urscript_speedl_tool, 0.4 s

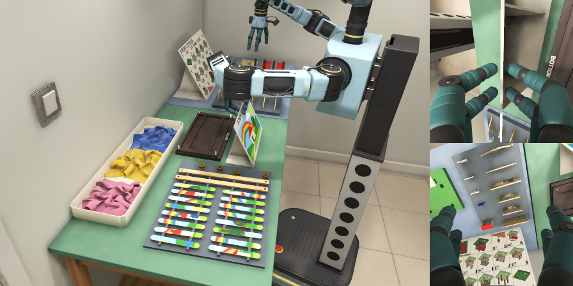R 218 477 1573, 0 100 0, -48 0 -88, 112, tips 19 -66 131, 19 66 131, -19 66 131, -19 -66 131. L 123 633 1185, 46 88 -11, -86 47 20, 11, tips 19 15 129, 19 -12 129, -19 -12 129, -19 12 129. Base. Camera 798, 1 56 83, 100 -2 0

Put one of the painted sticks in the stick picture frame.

speedl(in_tool([0.000, 0.000, 0.000, 0.00, 0.00, 0.00]), a=5) # right
rq_move(0) # right
set_thumb([0.000, 0.000, 0.000]) # right
set_index([0.000, 0.000, 0.000]) # right
set_middle([0.000, 0.000, 0.000]) # right
set_ring([0.000, 0.000, 0.000]) # right
speedl(in_tool([0.002, 0.002, 0.005, 0.00, 0.00, 0.00]), a=5) # left
rq_move(214) # left
set_thumb([0.000, 0.004, 0.003]) # left
set_index([0.000, -0.007, 0.002]) # left
set_middle([0.000, -0.007, 0.002]) # left
set_ring([0.000, 0.007, 0.002]) # left
set_base([0.000, 0.000, 0.000])
